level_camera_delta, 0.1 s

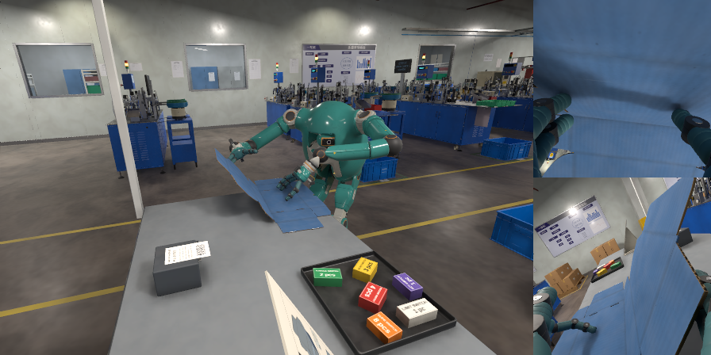R -127 340 1246, 21 0 -98, -89 41 -20, 126, tips 0 -76 146, 12 74 147, -12 74 146. L 65 482 1174, -71 70 -11, 21 7 -97, 100, tips 0 59 145, 12 -58 147, -12 -57 147. Base. Camera 1304, -1 33 94, 100 3 0

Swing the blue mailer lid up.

R499501499500500500500t500500501i500500500m500500500 L501510500500500498498t500500500i500502501m500500500 B500500500
